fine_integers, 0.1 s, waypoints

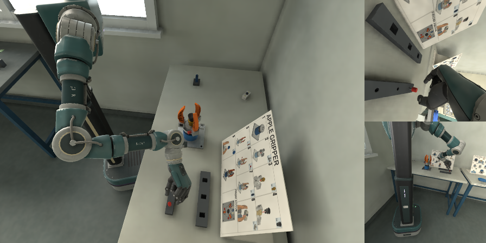R 277 -590 881, -54 -45 -71, 64 -77 -1, 21, tips 15 22 124, 15 73 125, 6 43 74, -10 41 66, -22 39 60. Base. Camera 268 -827 1653, 12 60 -79, 98 -21 -1
27686,-58968,88059,25316,9233,-10455,2112,1480,2190,12441,1489,7264,12538,621,4339,7401,-969,4066,6586,-2163,3903,5979,0,0,0

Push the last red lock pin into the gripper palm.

27480,-58995,87287,25328,9231,-10442,1637,1480,2690,12441,1489,6764,12538,616,4346,7389,-969,4066,6561,-2139,3919,5948,25,-1,4
